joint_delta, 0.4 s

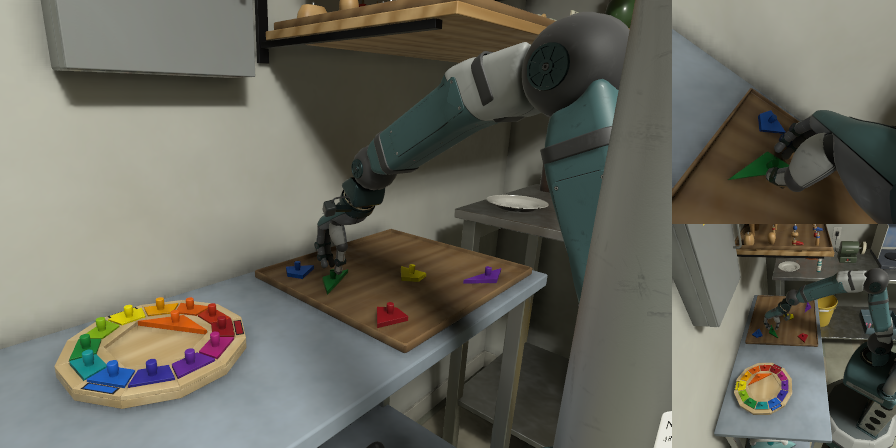R joints -19 14 105 25 0, 584 194 47, -1 0 -100, 95 32 -1, 24, tips 15 27 125, 24 66 125, 6 66 125. Torso joints 395. Base. Camera -216 356 367, 94 -20 -28, -20 -98 1

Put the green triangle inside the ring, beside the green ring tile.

R499510512478501499t500499500i501500500 B500500500
